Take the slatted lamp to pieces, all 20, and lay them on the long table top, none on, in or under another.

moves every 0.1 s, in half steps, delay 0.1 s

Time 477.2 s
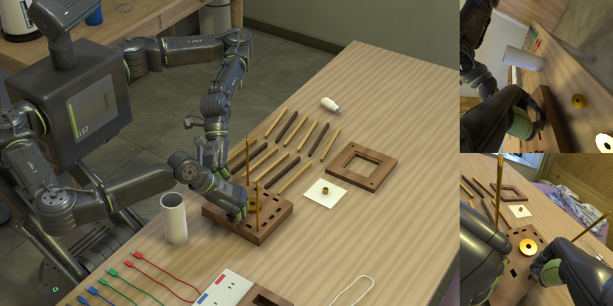C539 R492767514503598521599500486000t513543623i519550625m504549624r488550621l472553609e397721473 L485766536541588478547500588007t516468624i517438624m507455563r490457556l478459551e497716640

R496522500
R494522500
R494524500m500497499
R494526500
hold
hold
hold
R492526501
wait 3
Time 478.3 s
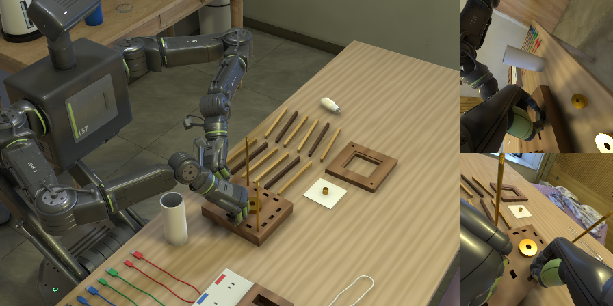C539 R493767514504598519599498487000t514542623i519550625m504547623r488548620l472553609e398721473 L485766536541588478547500588006t516468624i517438625m507455563r490457556l478459551e497716640

hold
L498496501
L498494501
hold
L498492501
L498490501
hold
L497488499
hold
L498486501
R492528501503502503500
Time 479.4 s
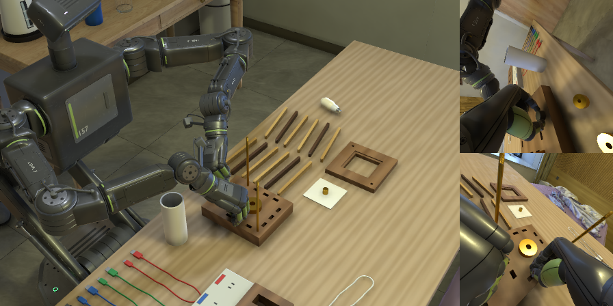C539 R493767514504598519599499487000t514542623i519550625m504547623r488548620l472553609e398721473 L485765536541588478547500588006t516468624i516438625m507455563r490457556l478459551e497716640

L499496498
L499496498
L499494498
L500494500
L500496500
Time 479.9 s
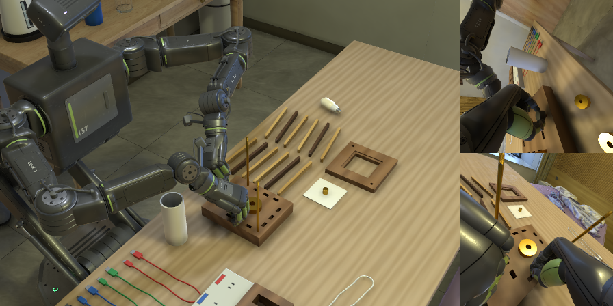C539 R493767514505598519599498486000t514542623i519550625m504547623r488548620l472553609e397722473 L485764536541588478547500588006t516468624i516438625m507455563r490457556l478459551e497715640

L500496500
L499494498
L499490498
L499490498
L500492500
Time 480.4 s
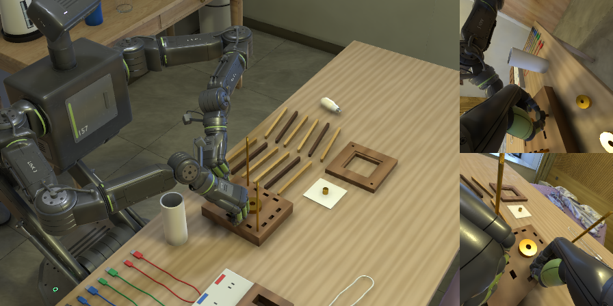C539 R493767514505598519599498486000t514542623i519550625m504547623r488548620l472553609e397722473 L485762536541588478547500588006t516468624i516438625m507455563r490457556l478459551e497715640

hold
hold
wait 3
L500500496
hold
hold
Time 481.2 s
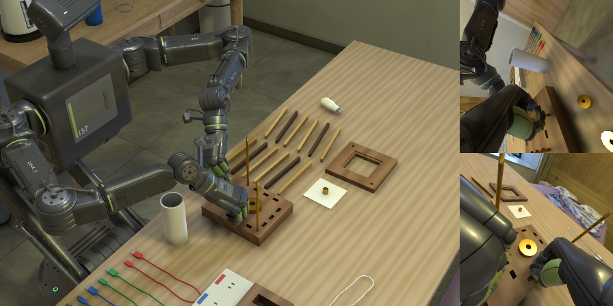C539 R493767514505598519599498486000t514542623i519550625m504547623r488548620l472553609e397722473 L485761536541588478547500588006t516468624i516438625m507455563r490457556l478459551e496714640

hold
L494494500
L485492500
L470494500t504476491i503524490
L457500500
L451504501
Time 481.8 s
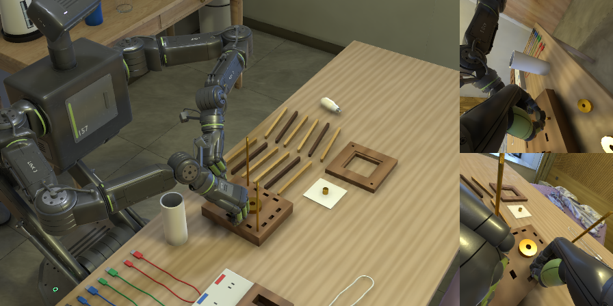C539 R493767514505598519599498486000t514542623i519550625m504547623r488548620l472553609e397722473 L482760536541588478547500588006t516468624i516438625m507455563r490457556l478459551e497714639

L448504500e502496480
L449504502
L451506501
L457516500
L467524498
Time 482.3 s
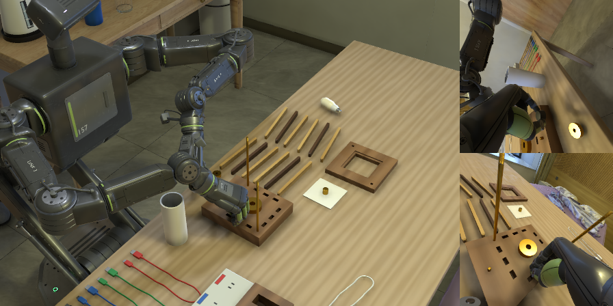C539 R493767514505598519599498486000t514542623i519550625m504547623r488548620l472553609e397721473 L469762537542588478547500588007t518468624i516438624m507455563r490457556l478459551e497714634

L475536497t501476491
L481544497
L488538498
L493528499
L497514499
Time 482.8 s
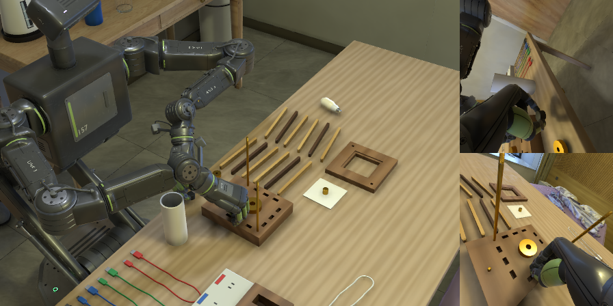C539 R493767514505598519599498486000t514542623i519550625m504547623r488548620l472553609e398721473 L462771536541588478547500588007t517468624i516438624m507455563r490457556l478459551e497721630

hold
hold
hold
L499502498
L499506498t500476491
L499508498
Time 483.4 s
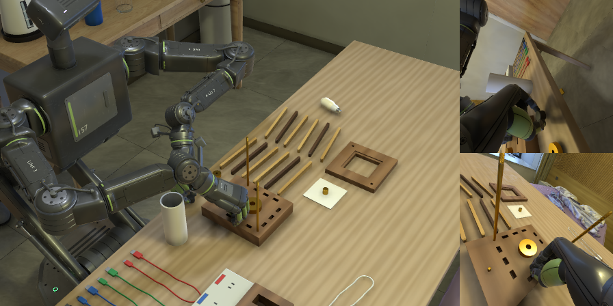C539 R493767514505598519599498486000t514542623i519550625m504547623r488548620l472553609e397721473 L462773536541588478547500588007t517468624i516438624m507455563r490457556l478459551e497723629

L499506498
L500504500
L500504500
L500504500
L499504498
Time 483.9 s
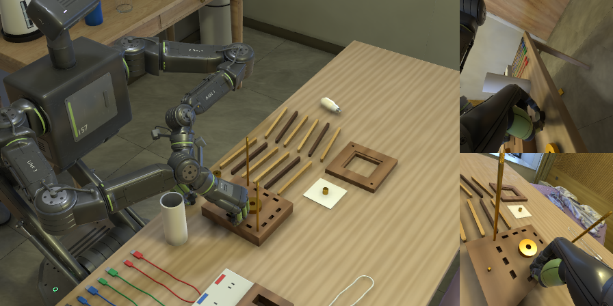C539 R493767514505598519599498486000t514542623i519550625m504547623r488548620l472553609e397721473 L462775536541588478547500588007t514468624i516438625m507455563r490457556l478459551e497724629

hold
L500502500
L500502500
L500504500
hold
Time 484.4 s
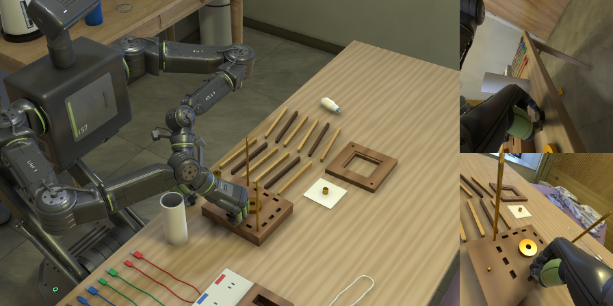C539 R493767514505598519599498486000t514542623i519550625m504547623r488548620l472553609e397721473 L462776536541588478547500588006t514468624i516438624m507455563r490457556l478459551e497725629

L500500500t505476491i504524489
hold
hold
L498504501
Lt508476491
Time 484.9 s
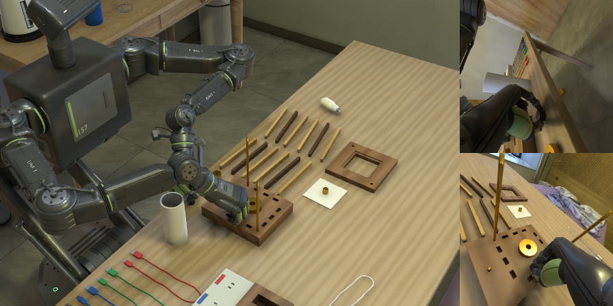C539 R493767514505598519599498486000t514542623i519550625m504547623r488548620l472553609e397721473 L462775536542588477547501588005t512468623i523440624m507455563r490457556l478459551e497724629

hold
L500500500500500500500t511476491
hold
Lt511475490
hold
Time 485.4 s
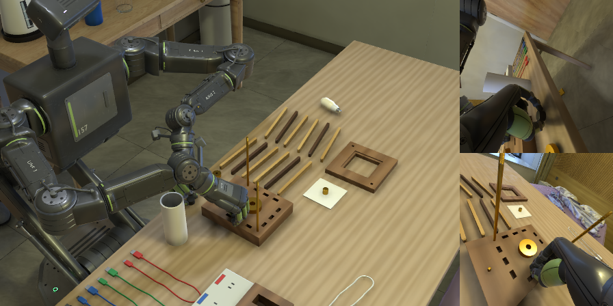C539 R493767514505598519599498486000t514542623i519550625m504547623r488548620l472553609e398721473 L462775536542588477547501588005t513468624i524440624m507455563r490457556l478459551e497724629

Lt510474490i496523489
hold
Lt510474489
L499498498i500522490
L499498498
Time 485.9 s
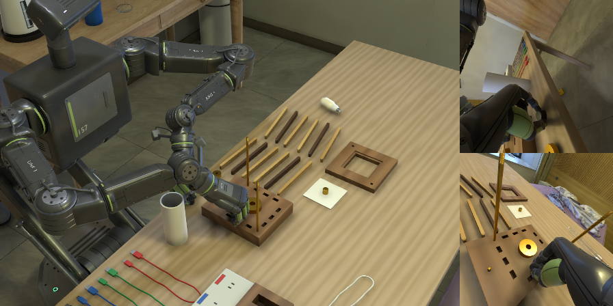C539 R493767514505598519599498486000t514542623i519550625m504547623r488548620l472553609e398721473 L462775536542588477547501588007t520470624i519440624m507455563r490457556l478459551e497724630

Lt502474490i501521492
hold
Lt499475491i504520492
R492526501 L500502500t499487496i502512496
R492524501 L500504500t500499500i500502499
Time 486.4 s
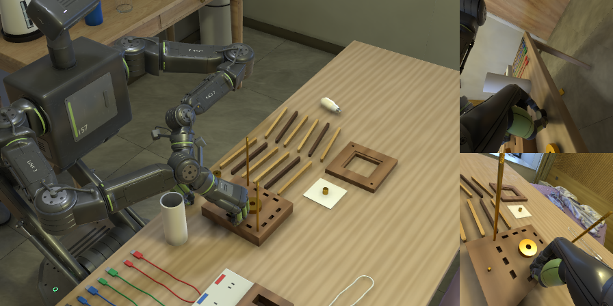C539 R493767514505598519599498486000t514542623i519550625m504547623r488548620l472553609e397721473 L462775536542588477547501588006t523467624i516438625m507455563r490457556l478459551e497724629

R492522501 L500506500503500501500t500502500i499500499
R492520501 Lt500505500i500498499
R494516500 Lt500510500i500496500m500500501r500500501l500500501
R494514500 Lt497514501i500491501m500500504r500500503l500500503
R494510500 L503502501t494515501i500490501m500500506r500501503l500501503
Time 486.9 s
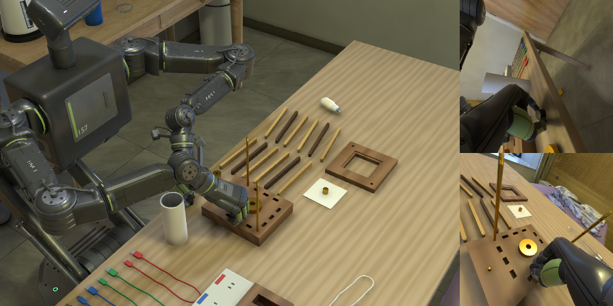C539 R492767514504598520599499486000t514542623i519550625m504548623r488549620l472553609e397721473 L462775536541588478547500588012t522471623i515433624m507455563r490457556l478458552e497724629

R494506500 L501498502t493512501i500495501m500500506r500502506l501502505
R494504500 L500488500t494508500m500500506r500501504
R494498500 L500476500t498500500m500501505r500500504l500500503
R494482500 L500460504i500499500r500500502l500500502
R496452502 L500440511500496500500t501497501r500500502
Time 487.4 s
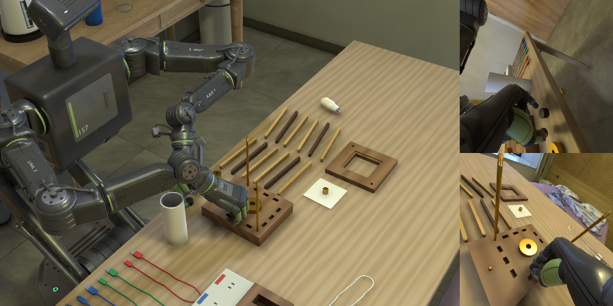C539 R492766514503598520599500486000t514543623i519550625m504549624r488551622l472553609e397721473 L462773536541589478547500588028t514485624i515426626m507456573r490459563l478460557e497723629

R494426502t504517493i501489495m500497498 L502426521501490502500t501499501i500497500r500500502l501501502
R490418502t503509496i501495497m500501499r500502500l500503500 L505424528502484504500t501500500r500500502
R487420501t502497500i501506500m500508501r500507500l500506500 L507428532502482504500t500502500i500497500m500500501r500501501
R484422502t501491501i500510501m500510501r500508500l501506500 L507430534502480504500r500501501
R479424502t501489501i500510500m500510501r500509500l500507500 L512430534502480504500t500503500i500497500e492452527
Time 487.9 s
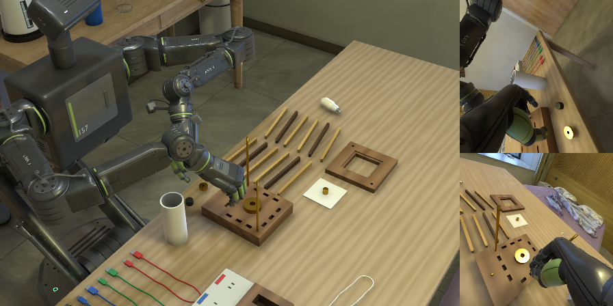C539 R490747515503598521599500485000t515542623i521554625m504553624r488555622l472557609e397712473 L464754543541590484536501593029t515484625i515423626m507457574r490459566l479461560e497712634

R476424499l500507500 L515432537502480506500
R466430497t500491501i500508500m500508501r500508500l500508500 L520434539502480506500t500503500i500498500
R455442495500504500500m500506500l500507500 L526438541502478504500t500502500
R443450493500508500500t500490500i500509500m500510500r500509500l500510500 L527440541502478504500t500502500i500498500
R436454492500508500500t500493500 L527440541502478504500
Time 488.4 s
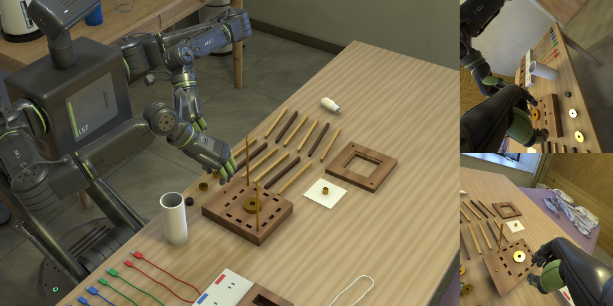C539 R481730514504598521599500483023t515528625i521566626m504566625r488567622l472568609e392703471 L470736554539592492517501599034t515487625i515420626m507457574r490460566l479461560e494702644

R433454491500508500500t500492500i500507500m500508500r500507500l500508500 L528440542502476504500t500502500i500498500
R431456489501508502500t500493500i500506500m500506500r500507500l500506500 L528440542502476504500
R431458489501508502500t500491500i500508500m500508500r500509500l500508500 L528438542502478504500t500502500i500498500
R432458491500508500500t500492500i500508500m500507500r500508500l501507500 L529438544502478504500
R439462493500508500500t500492500i500508500m500507500r500507500l500507500 L525446540502480504500i500498500
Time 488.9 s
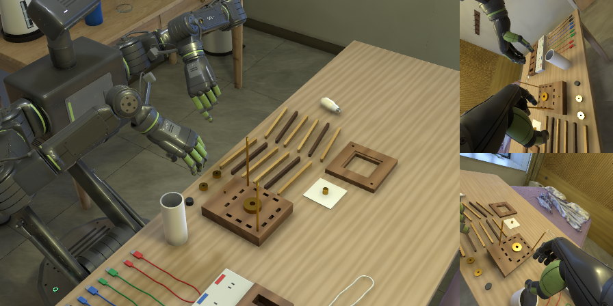C539 R463718511505598520597500476048t515516624i521578625m504578625r487579622l472581610e378697466 L478720566536593501496501600037t515489625i515417626m507457574r490460566l479461560e490697654

R452468494501506502500m500505500 L519458531502484504500t500501500
R470480495501504502500 L512472519501488502500e492488512
R486490497 L506486508
hold
hold
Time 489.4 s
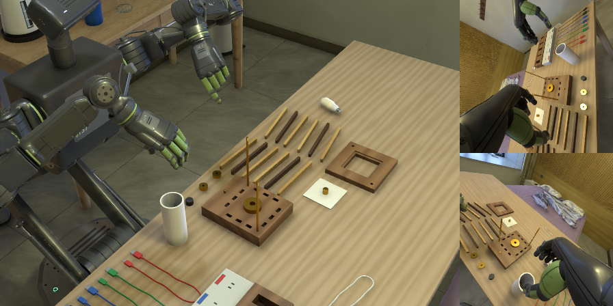C539 R454712510506598520596500472060t515509624i521584625m504584625r487584622l472586609e370695464 L482712572534594505485500599039t515490625i515416626m507457574r490460566l479461560e488695659

hold
hold
hold
L496498502
hold
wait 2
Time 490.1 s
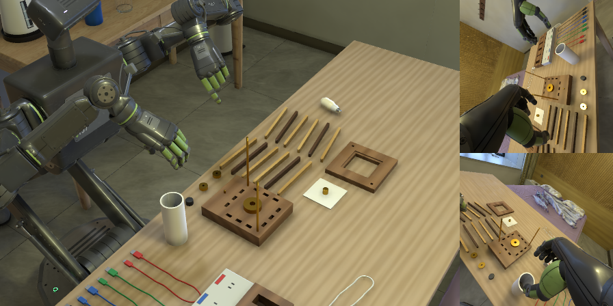C539 R454713510506598520596500472060t515509624i521584625m504584625r487584622l472586609e370695464 L482712572534594505485500599039t515490625i515416626m507457574r490460566l479461560e488694659

hold
hold
hold
hold
hold
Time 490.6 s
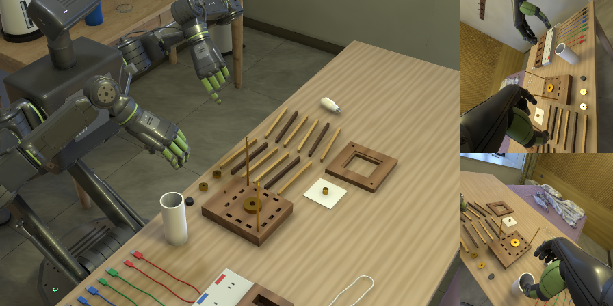C539 R454713510506598520596500472060t515509624i521584625m504584625r487584622l472586609e371695464 L482712572534594505485500599039t515490625i515416626m507457574r490460566l479461560e488694659

hold
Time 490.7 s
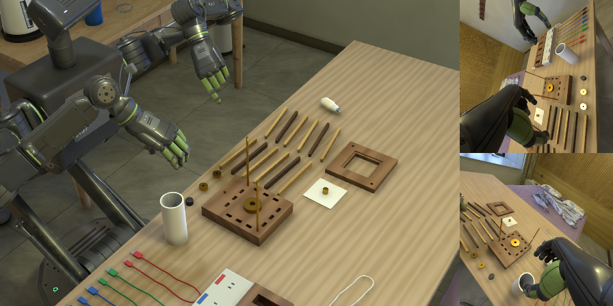C539 R454713510506598520596500472060t515509624i521584625m504584625r487584622l472586609e371695464 L482712572534594505485500599039t515490625i515416626m507457574r490460566l479461560e488694659

hold
hold
hold
hold
hold
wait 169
done
